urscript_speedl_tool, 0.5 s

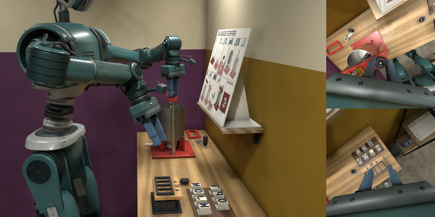R -15 300 1024, 40 91 -13, -32 0 -95, 40. L 39 242 1514, 0 100 0, -61 1 -79, 28. Base. Camera 1326, 0 20 98, 100 1 0

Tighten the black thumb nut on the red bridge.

speedl(in_tool([0.000, 0.000, 0.000, 0.00, 0.00, 0.00]), a=5) # right
rq_move(161) # right
speedl(in_tool([0.000, 0.000, 0.000, 0.00, 0.00, 0.01]), a=5) # left
rq_move(153) # left
set_base([0.000, 0.000, 0.000])
